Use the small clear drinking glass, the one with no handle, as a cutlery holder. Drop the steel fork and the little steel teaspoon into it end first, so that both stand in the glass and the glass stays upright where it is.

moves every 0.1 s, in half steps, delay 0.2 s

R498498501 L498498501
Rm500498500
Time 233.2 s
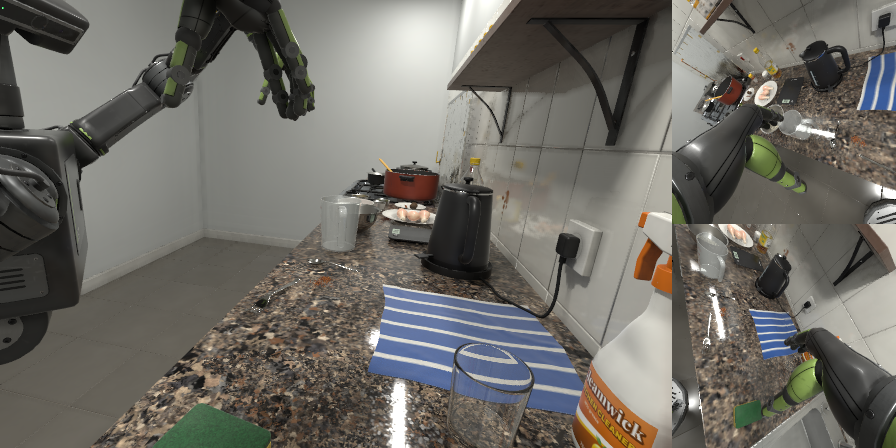C514 R474490337500600500583500555096t515488623i521606624m504606625r487607622l472604602e433483264 L471480442500600500417500444096t515512623i521394624m504394625r487393622l472396602e396472463

Ri498500500m500481499r500489501l500498501
Ri496500500m500456485r500458494l502476507 L496498502
Ri495500500m502445462r502437467l506446496
Rm502459456r503449447l507439468
Ri498500500m502482469r502476456l505461455
Rl501489465
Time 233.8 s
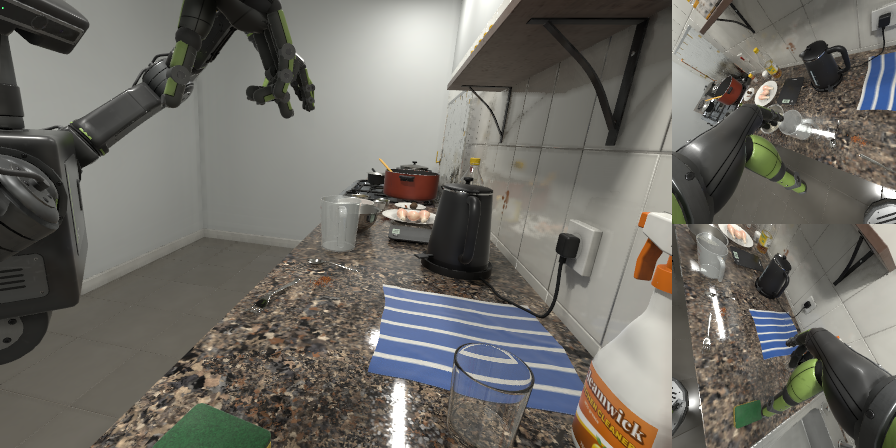C514 R474490337500600500583500555073t515488623i516605624m505548591r489543591l477550598e433483264 L471480442500600500417500444096t515512623i521394624m504394625r487393622l472396602e396472463

Rm500499493r500500496l500501484
Rr500500498l500501494
Rr500501496l501500497
R496500502501502502500
R496506502506504506500r500500498
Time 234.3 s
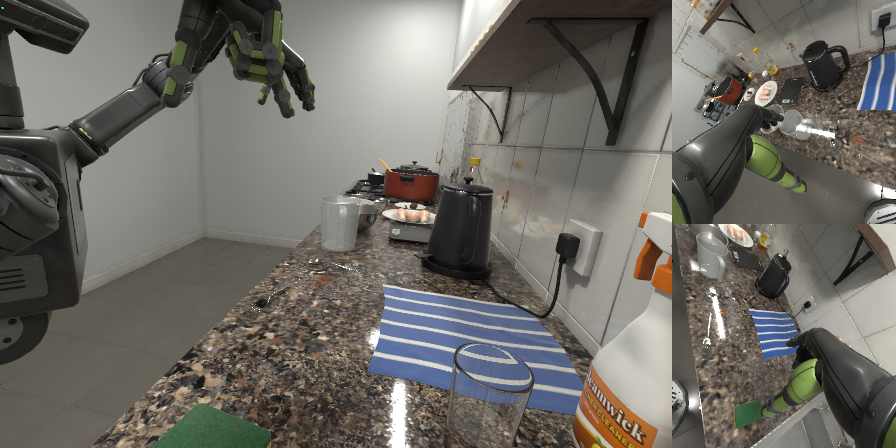C514 R474490337500600500583500555072t515488623i516605624m506543575r490539568l478539561e433483264 L471480442500600500417500444096t515512623i521394624m504394625r487393622l472396602e396472463

R496512502507506510500r500500499
R495514503510508515500
R494518506512510518500e518522495
R494524506514514522500e524530494
R493528508517516527500e526536493
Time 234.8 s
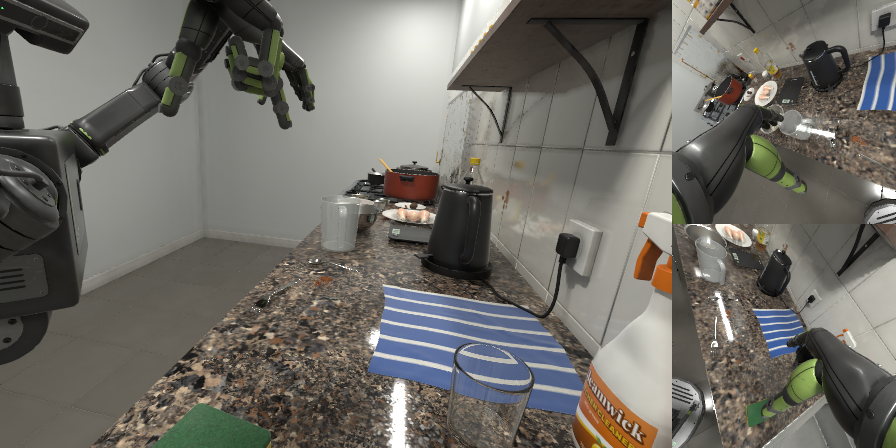C514 R472494338489599508586506550072t515488623i516605624m506543575r490540566l479539560e436487263 L471480442500600500417500444096t515512623i521394624m504394625r487393622l472396602e396472463

R490532510517518532500e527540495
R489534513517518536500e529544496
R486534517516520539500e533546498
R483536518515520544500e537550501
R480540522512520548500e541556505
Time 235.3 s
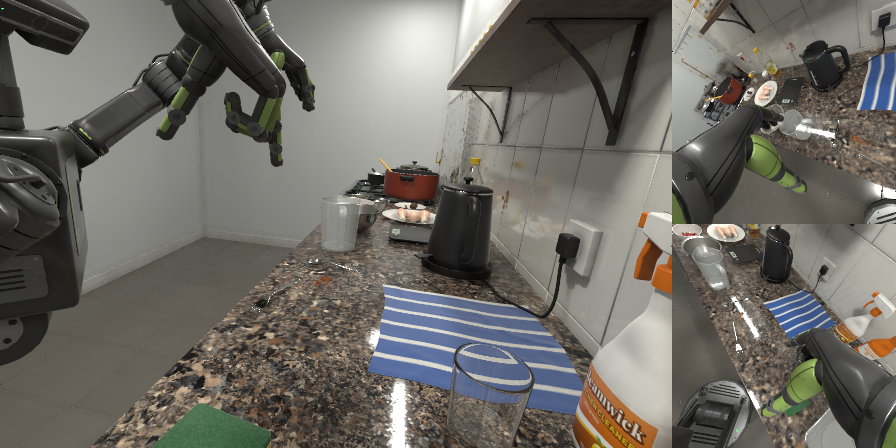C514 R469503342462588528589527537072t515488623i516605624m506543575r490540566l479539560e444498261 L471480442500600500417500444096t515512623i521394624m504394625r487393622l472396602e396472463

R476540527509522550500e543560509
R472538529506522554500e544560515
R470538532502520555500e547562520
R466538534496518556500e546564527
R464536535493516554500e550564534
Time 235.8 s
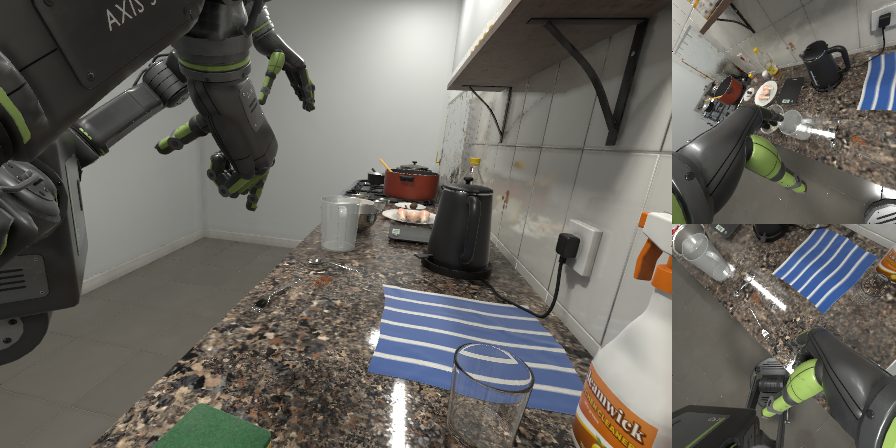C514 R461513350432558545572566523072t515488623i516605624m506543575r490540566l479539560e455515265 L471480442500600500417500444096t515512623i521394624m504394625r487393622l472396602e396472463

R475534543491512543500e553562544
R485532553490506532500e556552554
R485530560487502527500e558538566
R478530564484498525500e557530572
R468530567479496520500e555520577
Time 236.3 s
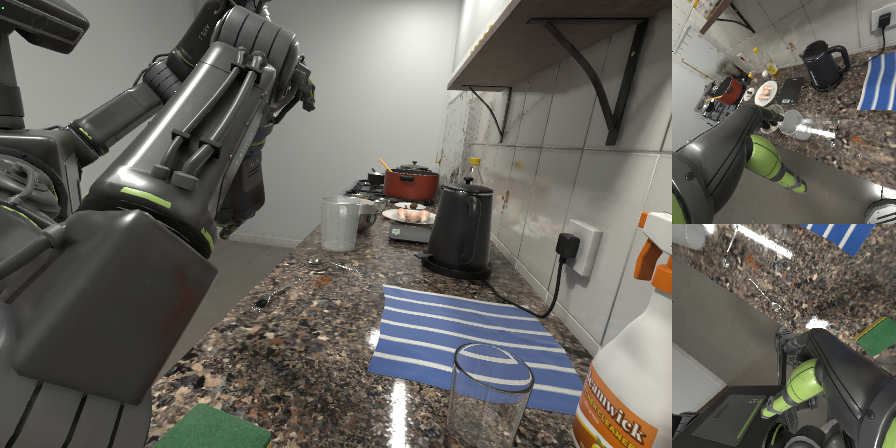C514 R455522362418533548542590510072t515488623i516605624m506543575r490540566l479539560e470530278 L472480442500600500417500444096t515512623i521394624m504394625r487393622l472396602e396472464

R462528568475496513500e553510583
R454528566472496506500e549492592
R454528563470496498500e544478590
R468528558477494487500e534464580
R482528555484492479500e525454568
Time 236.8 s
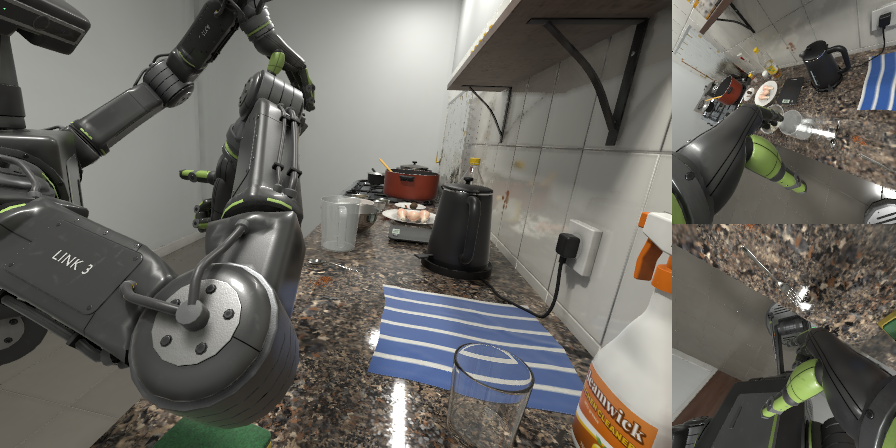C514 R444531380413535536533594488072t515488623i516605624m506543575r490540566l479539560e485531303 L471480442500600500417500444096t515512623i521394624m504394625r487393622l472396602e396472464

R489526551486492474500e521444564
R495526546486494469500e513436561
R498528539485496467500e508436553
R503530535485498467500e501434552
R510528531486498465500e495432550
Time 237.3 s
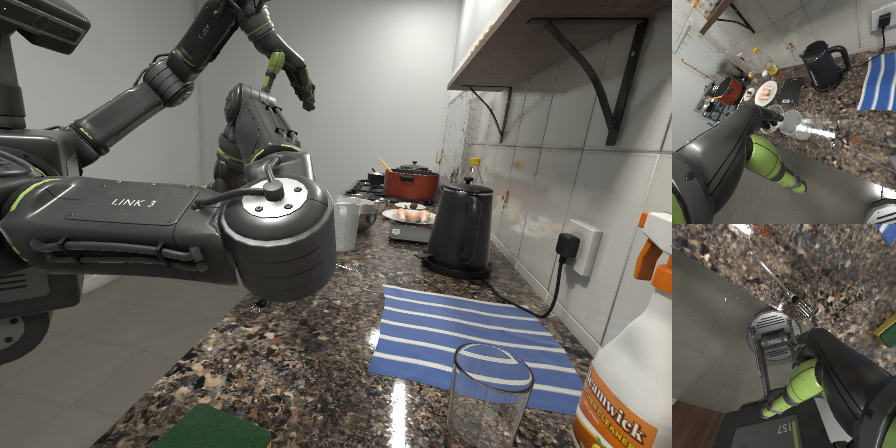C514 R443540393423560523556580478072t515488623i516605624m506543575r490540566l479539560e489515320 L472480442500600500417500444096t515512623i521394624m504394625r487393622l472396602e396472463

R518526525486498462500e490428544
R524524519486500462500e485428540
R528520514487502464500e480432535
R533514512489502463500e477436533
R540510506489502463500e475440529
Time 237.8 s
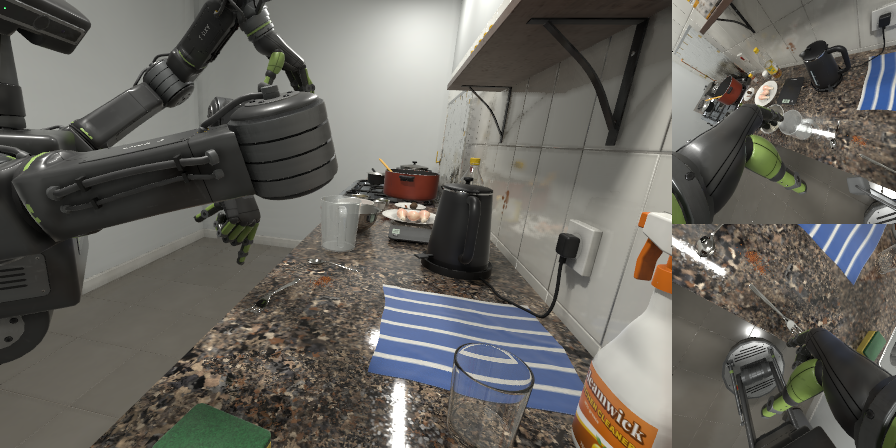C514 R449549399448585512579553469072t515488623i516605624m506543575r490540566l479539560e486496332 L471480442500600500417500444096t515512623i521394624m504394625r487393622l472396602e396472463

R541504501490504464500e472442524
R540500499492504468500e472448520
R540496499491504471500e472454520
R539492497492504472500e473458517
R536492494494504476500e474464511
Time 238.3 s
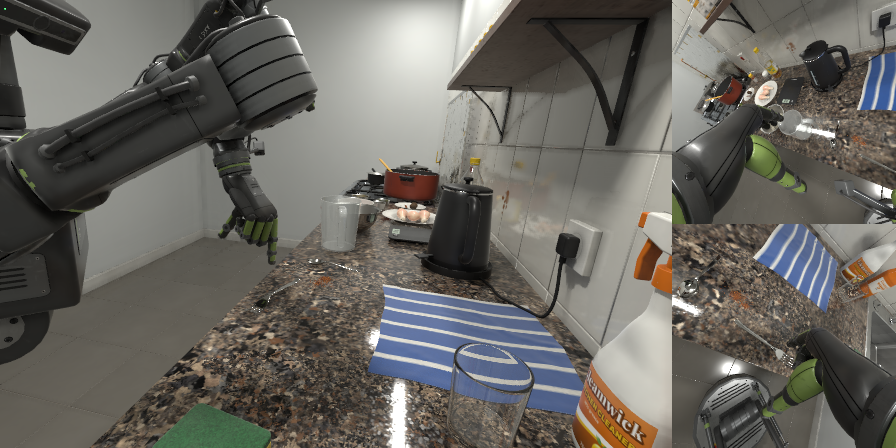C514 R463551400478597505590522463072t515488623i516605624m506543575r490540566l479539560e478481339 L471480442500600500417500444096t515512623i521394624m504394625r487393622l472396602e396472463

R531490495495504478500e478470510
R527488495497502481500e481474508
R520490494497502486500e485480506
R515492494496502488500e488486507
R510494497498502492500e491492505
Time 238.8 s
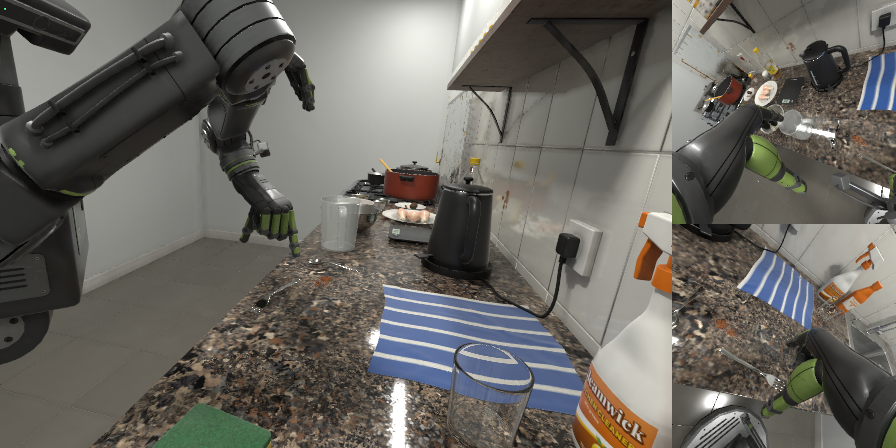C514 R472549398496600501592504460072t515488623i516605624m506543575r490540566l479539560e473473341 L471480442500600500417500444096t515512623i521394624m504394625r487393622l472396602e396472463

hold
hold
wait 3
R495496498
hold
hold
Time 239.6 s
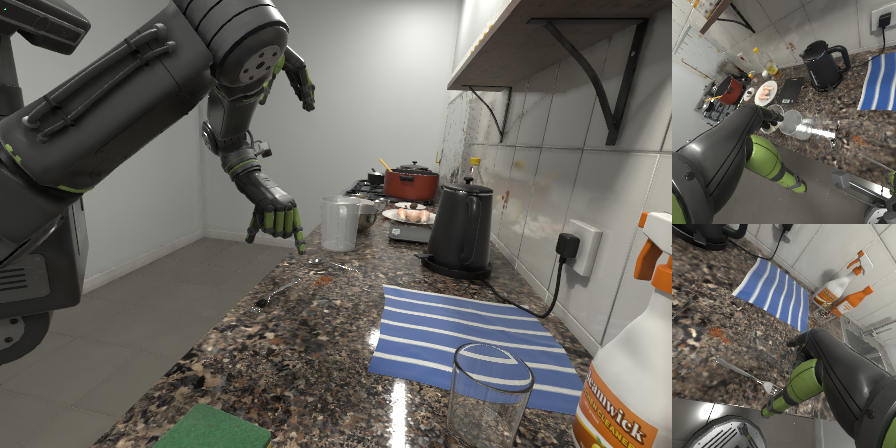C514 R474548398500600500591500459072t515488623i516605624m506543575r490540566l479539560e471472341 L471480442500600500417500444096t515512623i521394624m504394625r487393622l472396602e396472463

hold
R498502501t500511501i500489501
R498506501
R497510499t500513501i500487500
R497510499t500510497i499487489
R497512499t500511490i500486484
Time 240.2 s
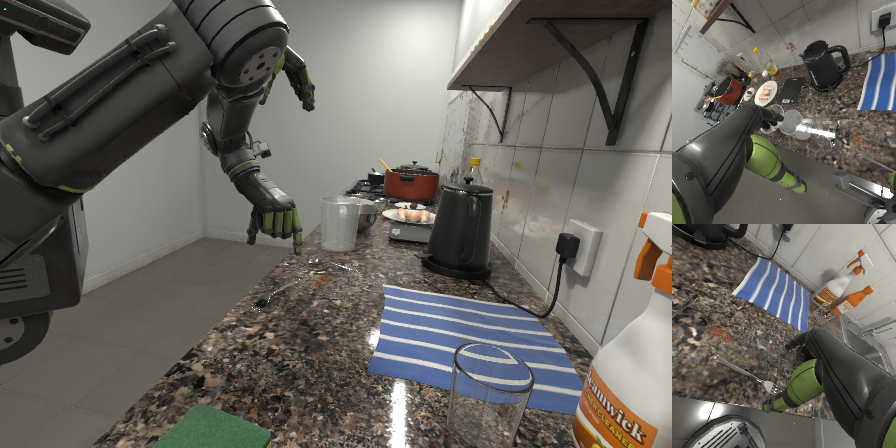C514 R473549398500600500591500459056t515498624i516595625m506543575r490540566l479539560e472472342 L471480442500600500417500444096t515512623i521394624m504394625r487393622l472396602e396472463

R497514499t501513483i501489485
R498516501i502490492
R498516501t501511491i502490497
R497518499t500511497i501489500
R497518499t501510499i500495500
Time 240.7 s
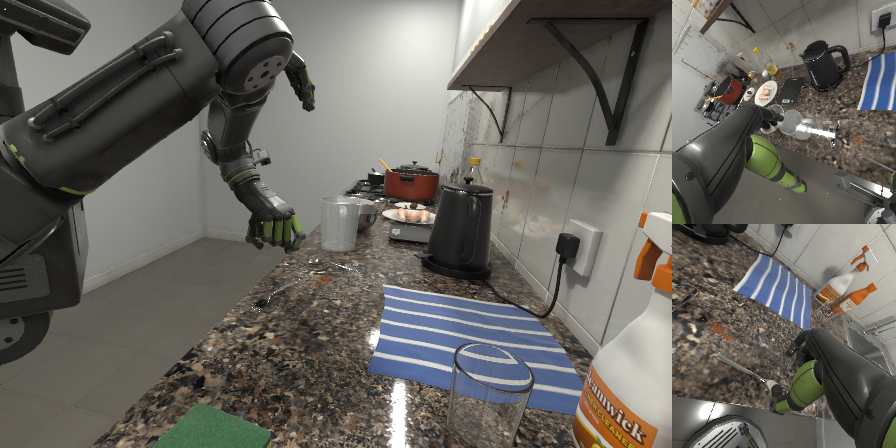C514 R473553398500600500591500459028t516515608i517574608m506543575r490540566l479539560e473474344 L471480442500600500417500444096t515512623i521394624m504394625r487393622l472396602e396472463

R498518501t501509499i500495500
R496518502t500502500i500499499
R496520502t499499499i501492497m500500498r500501499l500500498
R498520501t500498500i500498500m501500500r500501500l500500499
R498518501t501503500
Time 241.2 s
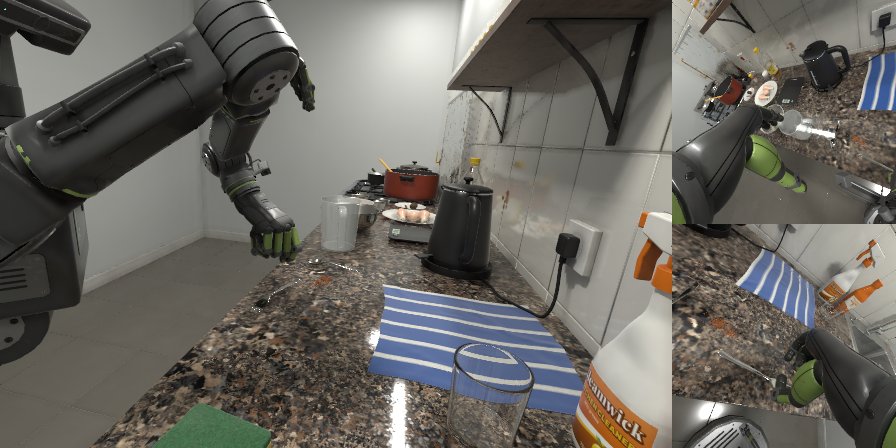C514 R473559398500600500591500459012t517528607i517566608m506543574r490540566l479539560e474477346 L471480442500600500417500444096t515512623i521394624m504394625r487393622l472396602e396472463

R498518501t501503500i500500501m500500501l500500501
R498520501t501509497i502491496m500500498r500500498l500500499
R498520501t500501500i500501500m499500500r500499500l500500501
R498518501i499503501
R496516500r500500501e499504512
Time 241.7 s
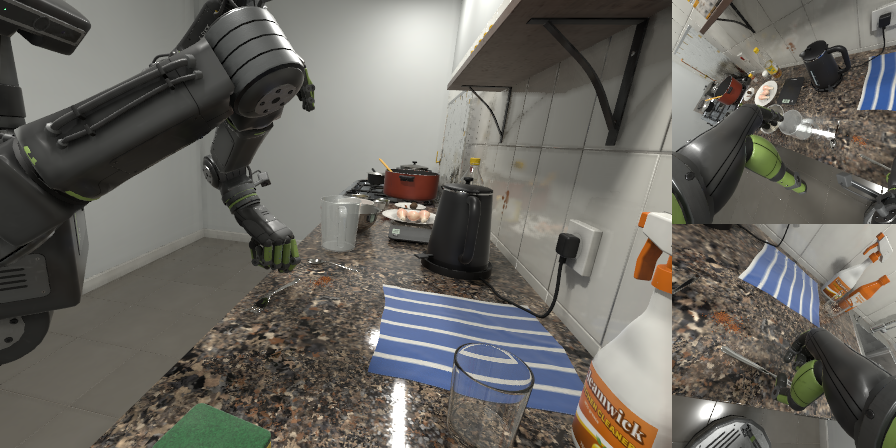C514 R473565399500600500591500459004t518532605i519559606m506543573r490541565l478539559e476480349 L471480442500600500417500444096t515512623i521394624m504394625r487393622l472396602e396472463

R496514500
R497512499
R498512501500498500500
R498510501
R497510499
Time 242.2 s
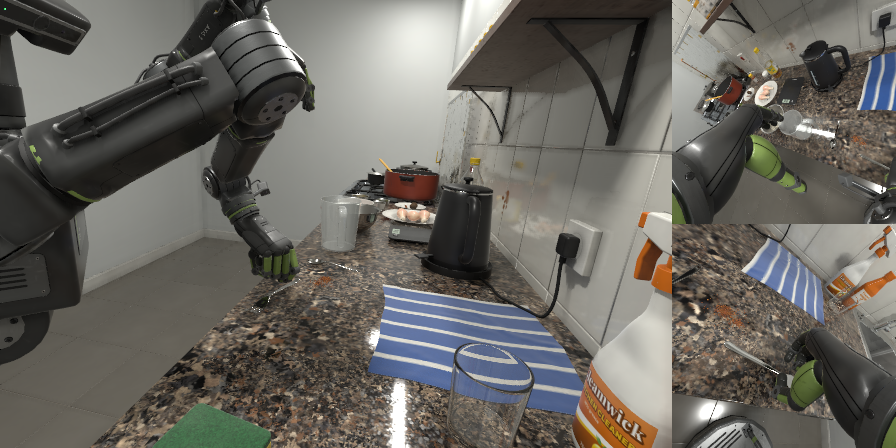C514 R473570399500600500591500459009t517530606i518564608m506543574r490540566l478539560e476482351 L471480442500600500417500444096t515512623i521394624m504394625r487393622l472396602e396472463

R497508499
hold
hold
hold
R501506497
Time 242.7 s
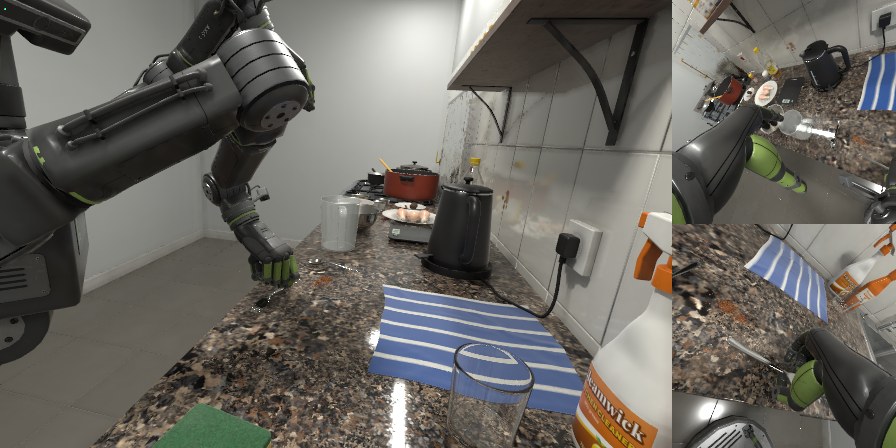C514 R473572399500600500592500460009t517530606i518564608m506543574r490540566l478539560e476483352 L471480442500600500417500444096t515512623i521394624m504394625r487393622l472396602e396472463

R502514499
R502518499
R502516499
R501514502
R498510501
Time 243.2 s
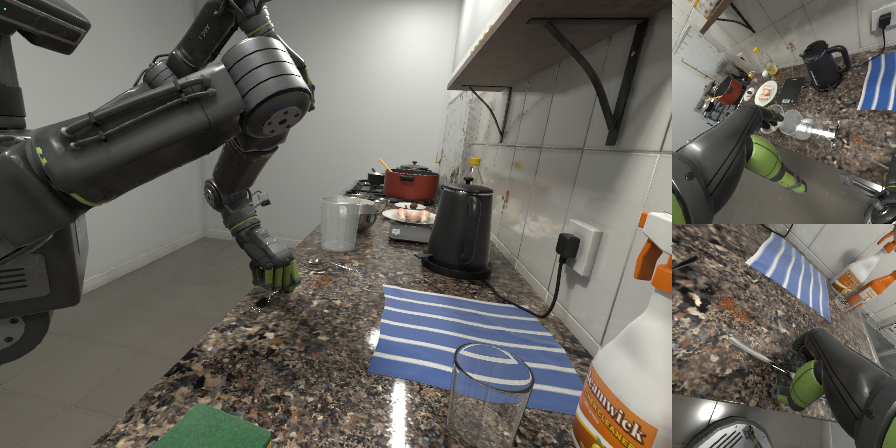C514 R473576399500600500592500460009t517530606i518564608m506543574r490540566l478539560e477485353 L471480442500600500417500444096t515512623i521394624m504394625r487393622l472396602e396472463

R497506499
R499504498
hold
hold
hold
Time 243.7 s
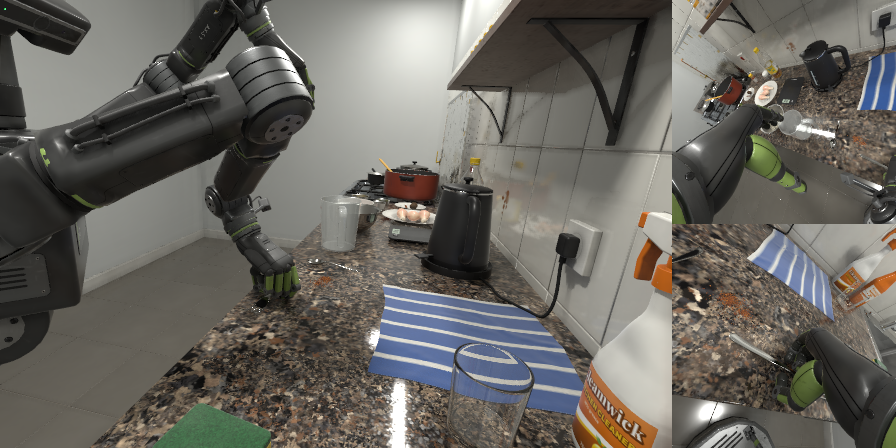C514 R474578399500600500592500460009t517530606i518564608m506543574r490540566l478539560e478487354 L471480442500600500417500444096t515512623i521394624m504394625r487393622l472396602e396472463

Rt500505500i501495500
hold
Ri501495500
Rt500502500i500495500
Ri500495500
Rt500497500i500495500
Rt500496500i501495500
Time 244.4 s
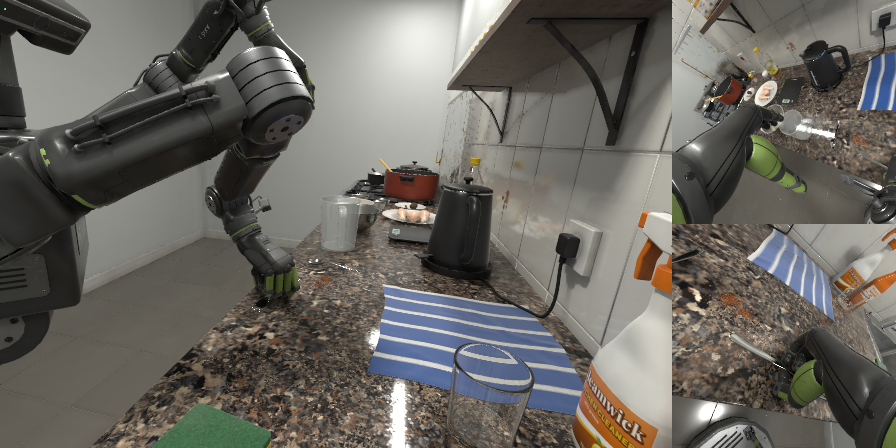C514 R474578399500600500592500460000t517535607i518558608m506543574r490540566l478539560e478487354 L471480442500600500417500444096t515512623i521394624m504394625r487393622l472396602e396472463

Rt500500499i500498499l501500499
Rt501505498i501497497m500501499r500500498l501500498
Rt501508497i501496496m501500497r500500497l501500497
Rr500500497
Ri500496498m500500497r500500497l501500497
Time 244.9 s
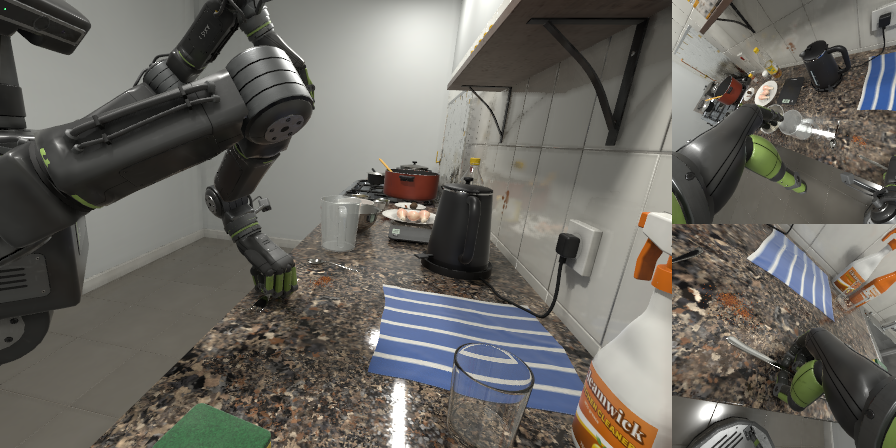C514 R474578399500600500592500460000t518535606i519554607m506543573r490540565l479539559e478487354 L471480442500600500417500444096t515512623i521394624m504394625r487393622l472396602e396472463

Rt500504499m500500497r500500497
Rm500500497r500500497l501500498
Ri501495498m500500497r500500497l500500498
R497496499
R497492499t500505498m500500497r500501497l500500498
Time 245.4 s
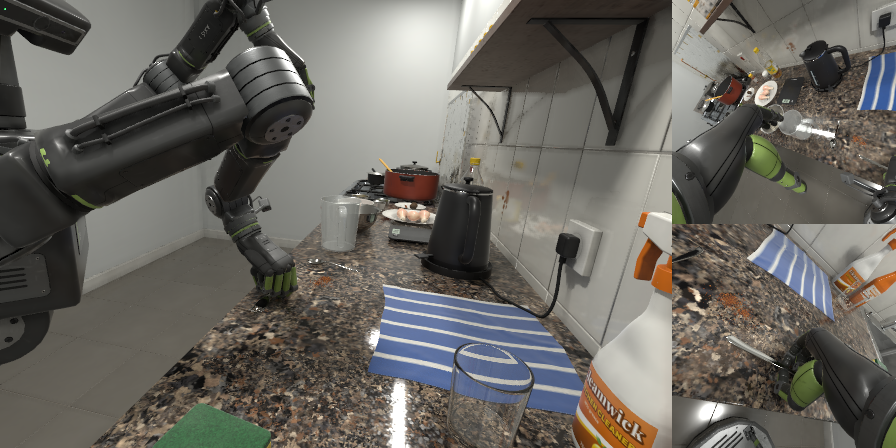C514 R474578399500600500592500460000t518536606i519554607m507543568r490540561l479539555e478487354 L471480442500600500417500444096t515512623i521394624m504394625r487393622l472396602e396472463

R497486499
R497482499m500500497l500501498
R499480498
R499480498t501505498m500501498r499501499l500501499
R497480499
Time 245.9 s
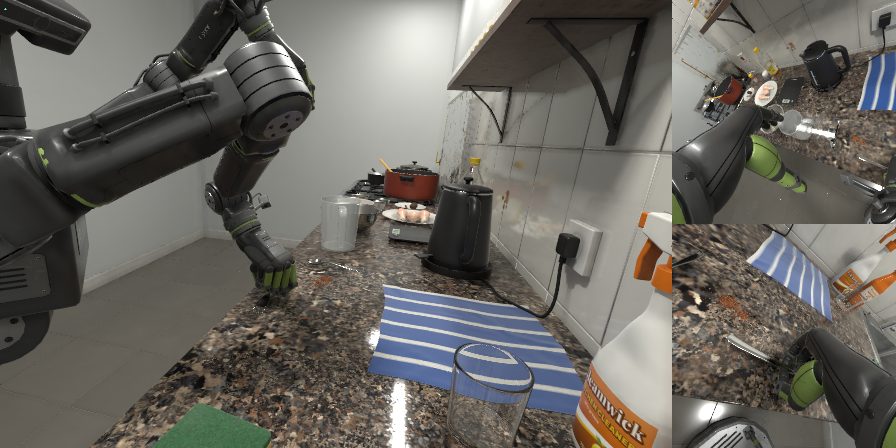C514 R473575399500600500592500460000t517536606i519553608m507543564r490541557l479540552e477485353 L471480442500600500417500444096t515512623i521394624m504394625r487393622l472396602e396472463

R497480499
R497480499m500501500r500501499l500501499
R498478501
R498482501
hold
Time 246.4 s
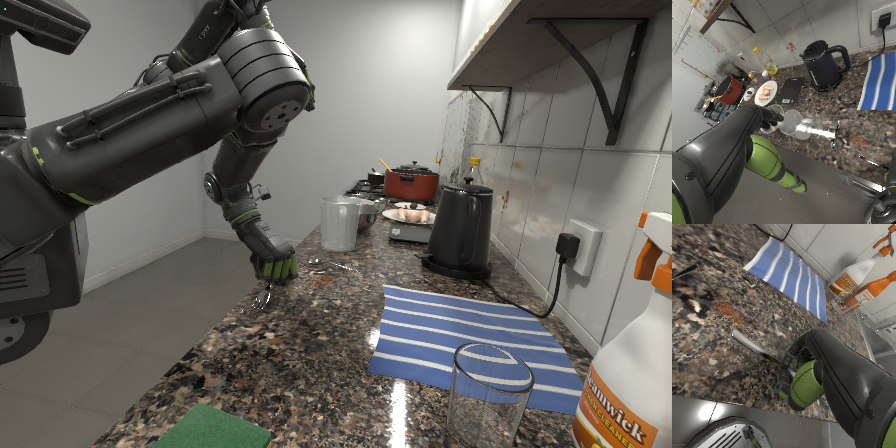C514 R473570399500600500592500460000t517536606i519553608m507545563r490542556l478541551e477482351 L471480442500600500417500444096t515512623i521394624m504394625r487393622l472396602e396472463

hold
hold
R499492498e496492500
R501486497
R502480495
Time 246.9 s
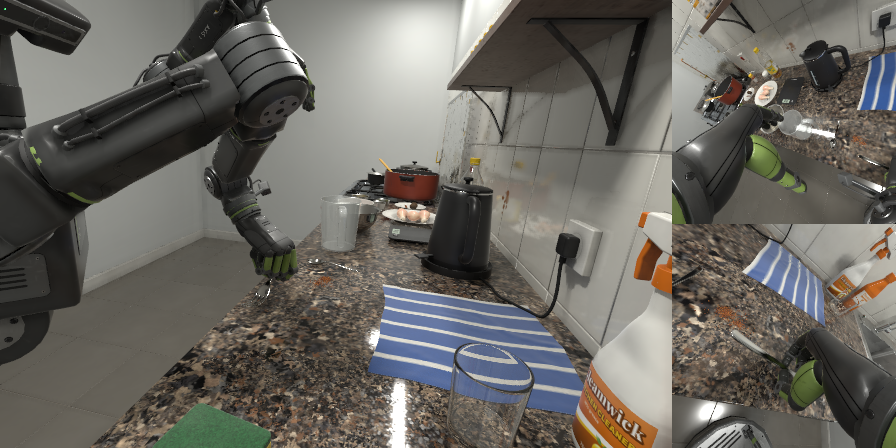C514 R473569399500600500592500460000t517536606i519553608m507545563r490542556l478541551e476481350 L471480442500600500417500444096t515512623i521394624m504394625r487393622l472396602e396472463

R502478495502500499500
R503474494
R505472493502502499500
R509470491503502496500
R509468488504502495500
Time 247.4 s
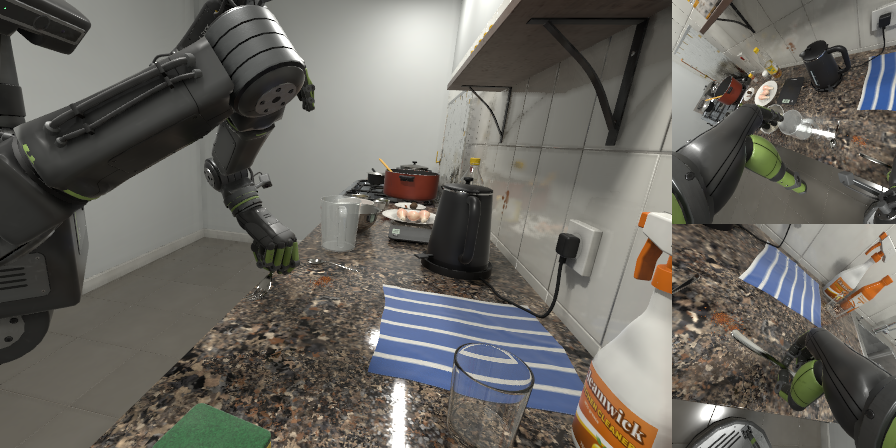C514 R475563398500600501592500460000t517536606i519553608m507545563r490542556l478541551e475478346 L471480442500600500417500444096t515512623i521394624m504394625r487393622l472396602e396472463

R511464487505502497500
R512464484505502497500
R516464480508502494500
R520464478510504493500
R522462477510504493500
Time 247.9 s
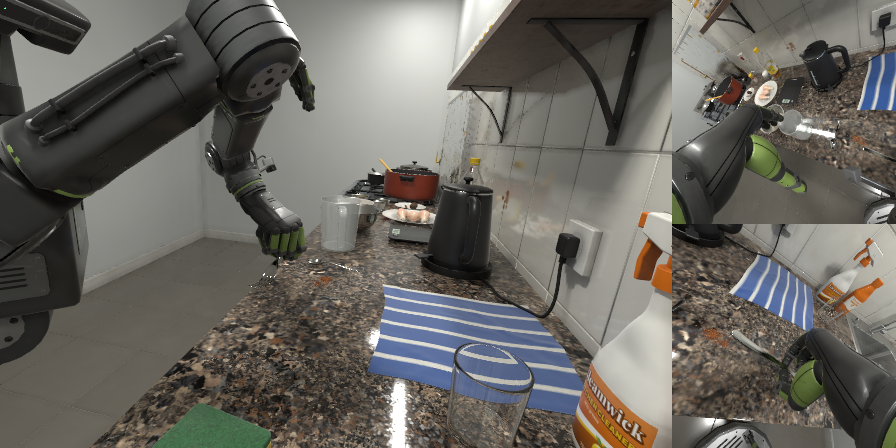C514 R479555395504600506591499458000t517536606i519553608m507545563r490542556l478541551e475474336 L471480442500600500417500444096t515512623i521394624m504394625r487393622l472396602e396472463

R526462477511504492500e491490446
R531464472513506491500e491494441
R532462471515506490500e494502438
R534462466517506489500e494506430
R536462462518506488500e493512427
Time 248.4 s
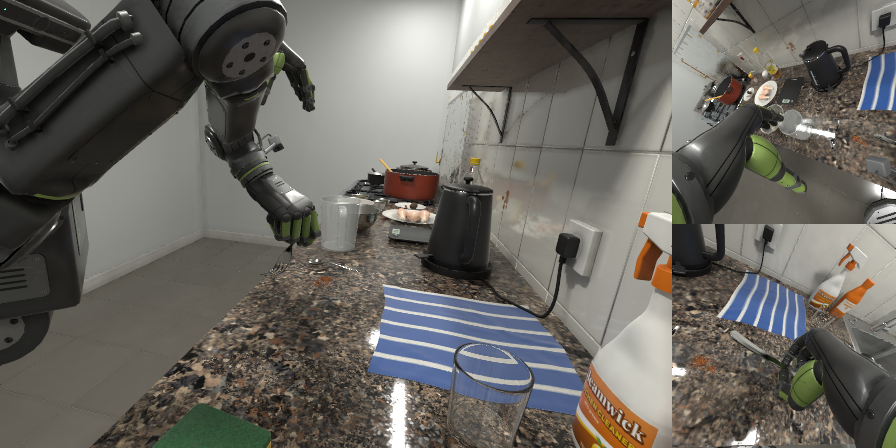C514 R487545388512598517589497454000t517536606i519553608m507545563r490542556l478541551e473473320 L471480442500600500417500444096t515512623i521394624m504394625r487393622l472396602e396472463

R538466461518506488500
R540470460517506486500e500538428
R543472461519508485500e504552427
R544474460520508487500e499552430
R545476458520508487500e493554431
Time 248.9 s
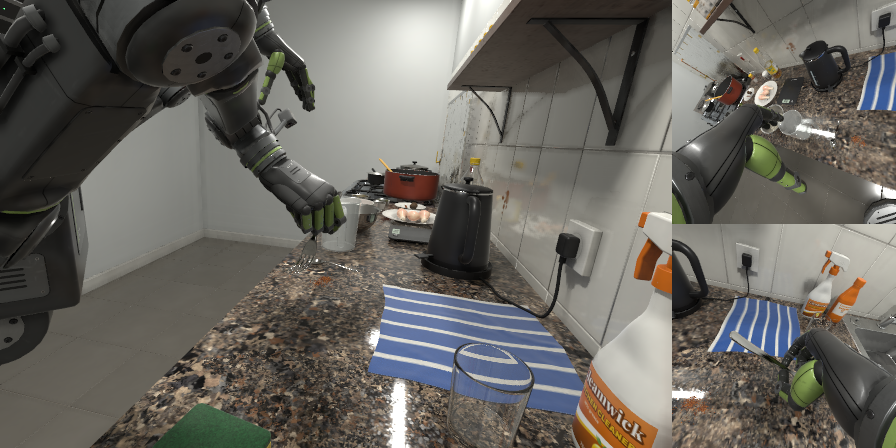C514 R499536378524591533586496448000t517536606i519553608m507545563r490542556l478541551e472482299 L471480442500600500417500444096t515512623i521394624m504394625r487393622l472396602e396472463

R544476456519508485500e494564433
R545478453519506485500e488568436
R547478452519506485500e480558441
R547480452520508487500
R545482453518508488500
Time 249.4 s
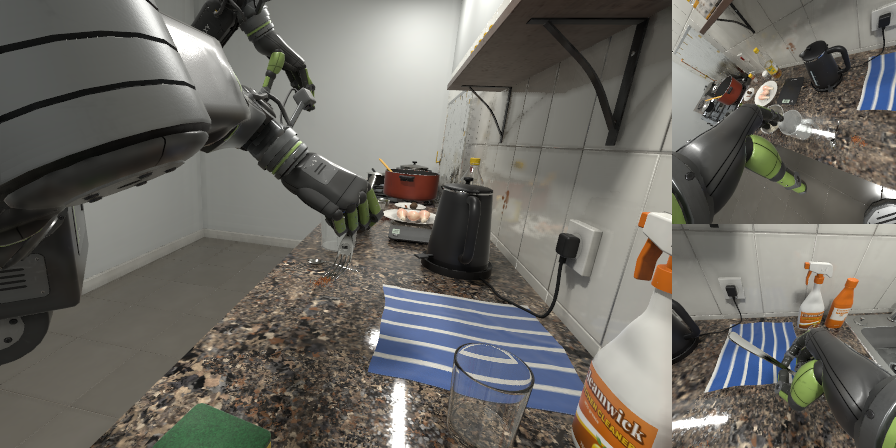C514 R513529366537580548582497442000t517536606i519553608m507545563r490542556l478541551e469498281 L472480442500600500417500444096t515512623i521394624m504394625r487393622l472396602e396472463

R543486454517506489500
R542488452515506490500
R541488453515506490500
R541490453512504489500
R538492457511504492500
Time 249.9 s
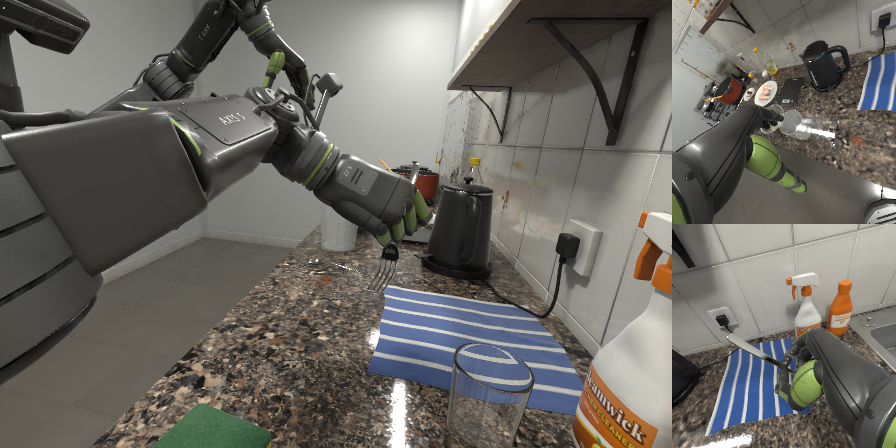C514 R527525354548567557578499437000t517536606i519553608m507545563r490542556l478541551e462513270 L472480442500600500417500444096t515512623i521394624m504394625r487393622l472396602e396472464

R535494459510504493500
R533496460508504494500
R531496461508504494500
R528494464506502494500
R524496469505502497500
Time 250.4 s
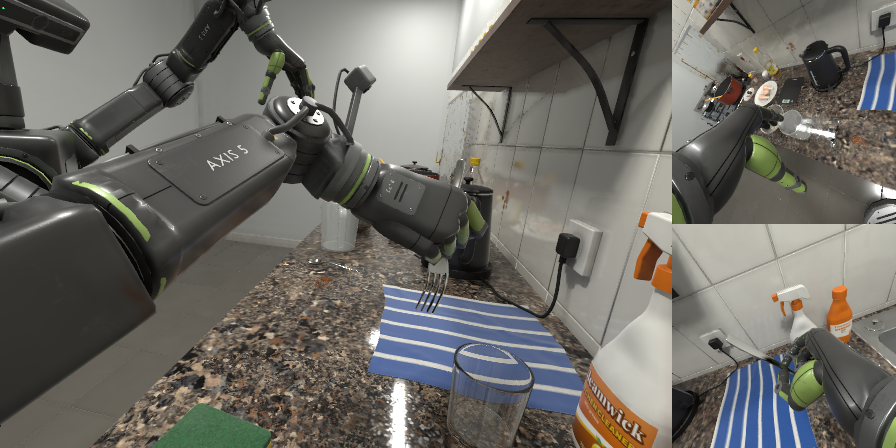C514 R538524342554557561575500434000t517536606i519553608m507545563r490542556l478541551e457522265 L472480442500600500417500444096t515512623i521394624m504394625r487393622l472396602e396472464

R522498473504502498500t502505498r500501500
R518498474
R516500475502500499500
R513500477
R510498481501502497500e495512498
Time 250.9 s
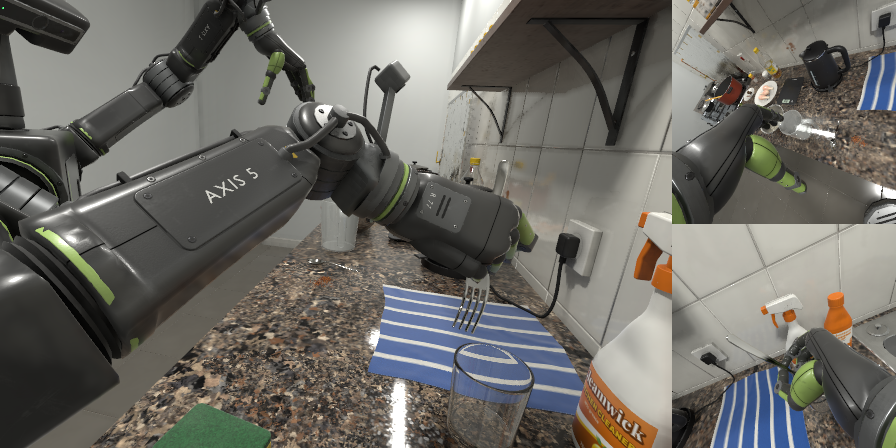C514 R545524334556554563575500433000t518536606i519553608m507545563r490543556l478541551e455525264 L472480442500600500417500444096t515512623i521394624m504394625r487393622l472396602e396472464

R507496487e497514499
hold
R499498498
hold
hold
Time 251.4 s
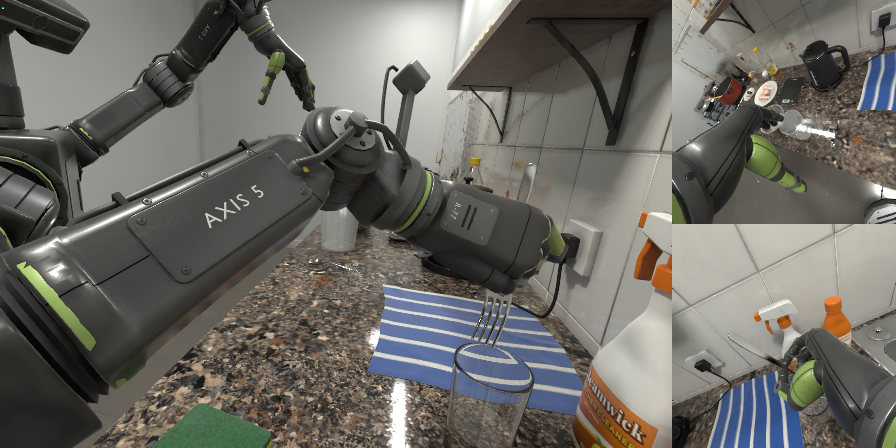C514 R548524330557553563574500433000t518536606i519553608m507545563r490543556l478541551e454527264 L472480442500600500417500444096t515512623i521394624m504394625r487393622l472396602e396472464

hold
hold
R495496503
hold
hold
hold
